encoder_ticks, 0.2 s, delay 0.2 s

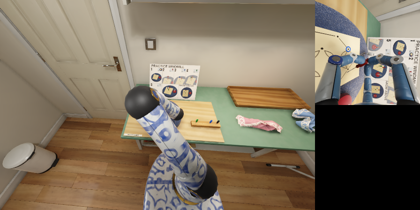R joints -58 43 -56 139 -33 -60 87, 546 135 923, 76 36 -54, 65 -47 60, 10, tips 0 -15 133, 9 5 132, -12 8 133. Torso joints 520. Base. Head 0 50. Camera 17 151 1540, 64 0 -77, 0 -100 0
1386,2540,1416,3630,1672,1369,3042,10,0,-15,133,9,5,132,-12,8,133,520,0,0,2048,2047,2620

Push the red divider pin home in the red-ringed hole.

1371,2490,1394,3613,1529,1469,3069,8,0,-14,132,10,5,132,-11,5,132,520,0,0,2048,2046,2621
